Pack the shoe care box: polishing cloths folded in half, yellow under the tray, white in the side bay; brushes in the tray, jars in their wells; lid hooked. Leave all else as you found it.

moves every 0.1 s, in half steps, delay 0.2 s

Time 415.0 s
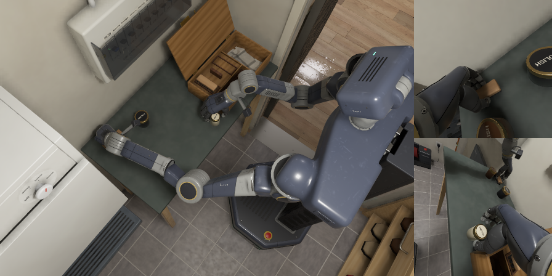C569 R518802393500600500403500475053t515513624i521581626m504581625r488582622l472583609e608790411 L413810371501600506574503433029t514474624i521430625m504430625r487430622l473433610e497753309

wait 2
Rt500505500i500495500m500495500r500495500l500495500
hold
Rt500505500i500494500m500495500r500495499l500496500
Rt500504500i500493500m500495500r500494499l500495500
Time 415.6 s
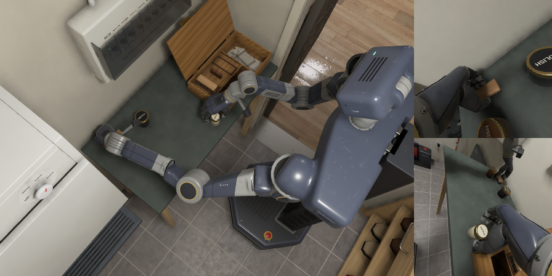C569 R518802393500600500403500475048t515515624i521579626m504578625r488579622l472580609e608790410 L413810371501600506574503433029t515474624i521430625m504430625r487430621l473433610e497753309

Rt500504500i500494500m500495500r500495500
Rt500504500i500493500m500495500r500495500l500495500
Rt500504500i500493500m500495500r500495500l500495500
Rt500499500i500498499m500495500r500495500l500495500
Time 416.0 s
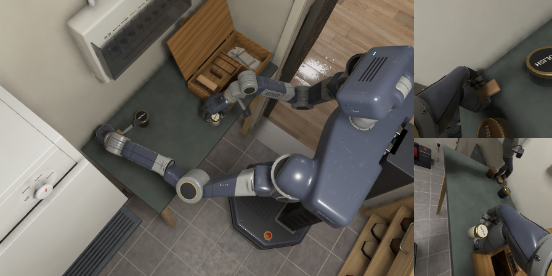C569 R518802393500600500403500475036t515520625i521571626m504572625r488573622l472575609e608790410 L413810371501600506574503433029t515474624i521430625m504430625r487430621l473433610e497753309

Rt500505499i500496498m500499499r500493500l500493500
Rt501513498i500493498m500499499
Rt501518496i499491498m500498499
hold
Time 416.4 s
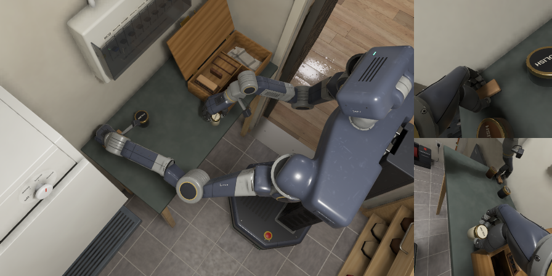C569 R517802393500600500403500475035t515519625i521569625m504569626r488566622l472569609e608790410 L413810371501600506574503433029t515474624i521430625m504430625r487430621l473433610e497753309

Ri499489498m500495499r500499500l500499500
R502492500t501515497 L502488500
R502476500i500488497m500494498 L502466500
R502454500t501516497 L507442502500504502500e491480478
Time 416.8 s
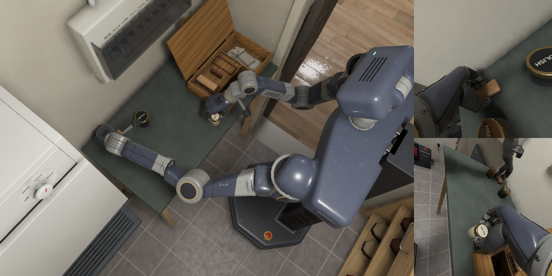C569 R518802393500600500403500475032t515522624i521569626m504570626r488563621l472565609e608790410 L413810371501600506574503433029t515474624i521430625m504430625r487430621l473433610e497753309

R501436498 L518422506502512501500
R504426501500502500500t502518496 L534420514504520501500
R512426505499504502500 L551434525505526503500
R525436517499506504500 L561452531503528503500
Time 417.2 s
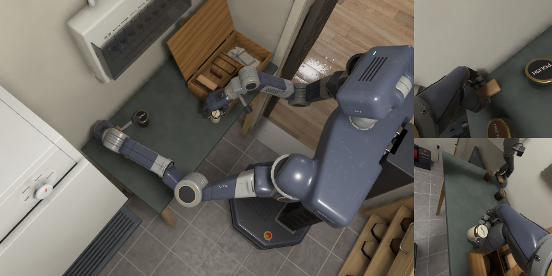C569 R517791393500600500403500476032t515521624i522568626m504570625r488563621l472565609e601786415 L415796372500600507570505429029t515474624i521430625m504430625r487430621l473433610e495750303

R538454530499508504500 L564466534502530501500
R548470544499510504500 L564474534502532500500
R553486549500510502500 L566476536502534500500e501502498
R556494552500510500500 L568480535502532500500e500502498
